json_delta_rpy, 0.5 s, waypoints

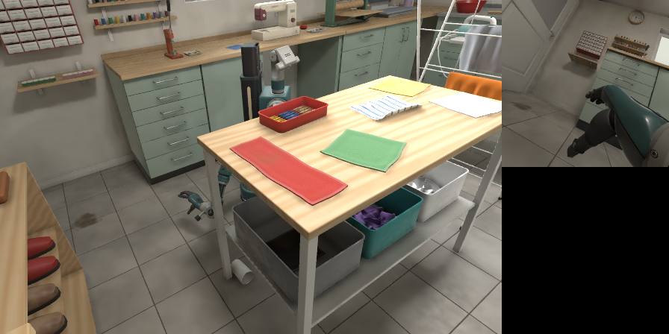R -472 -370 250, -82 21 -53, -45 34 83, 96, tips 15 -12 123, 21 106 124, 4 106 125, -13 107 122, -28 104 102. Camera 283 -1646 1379, -21 82 -54, 98 21 -6

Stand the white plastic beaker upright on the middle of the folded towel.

{"arm": {"position": {"x": -0.5, "y": -0.1, "z": -119.6}, "thumb": {"thumb_x": 0.4, "thumb_y": -0.6, "thumb_z": 0.3}, "index": {"index_x": -0.1, "index_y": -0.6, "index_z": -0.2}, "middle": {"middle_x": 0.0, "middle_y": 0.2, "middle_z": 0.0}, "ring": {"ring_x": 0.0, "ring_y": -0.8, "ring_z": 0.0}, "little": {"little_x": 0.1, "little_y": 0.4, "little_z": 0.5}}}
